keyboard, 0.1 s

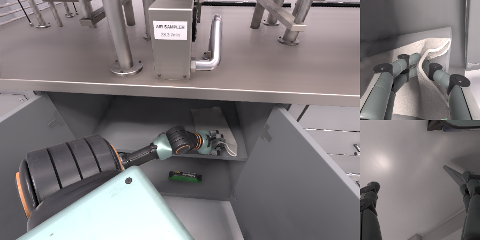R 365 672 -86, 0 100 0, -64 0 76, 126, tips 0 -75 146, 12 74 147, -12 74 147. L 164 563 447, 72 56 41, 10 49 -86, 1, tips 0 11 147, 12 -7 147, -12 -7 147. Head 50 44. Camera 1021, 0 70 72, 100 0 0

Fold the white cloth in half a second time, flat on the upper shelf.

L> r1 w2 k1 x1
